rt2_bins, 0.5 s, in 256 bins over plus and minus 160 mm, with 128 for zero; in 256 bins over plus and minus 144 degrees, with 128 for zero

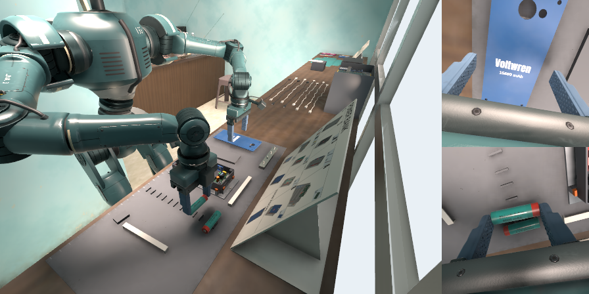R 513 -174 59, 1 0 -100, 8 100 0, 64. L 424 216 43, 0 0 -100, -4 -100 0, 100. Base. Camera 754 -465 462, -43 72 -54, 85 52 2

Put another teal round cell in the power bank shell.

0 117 151 143 128 128 93 119 128 128 128 128 128 128 24 128 128 128
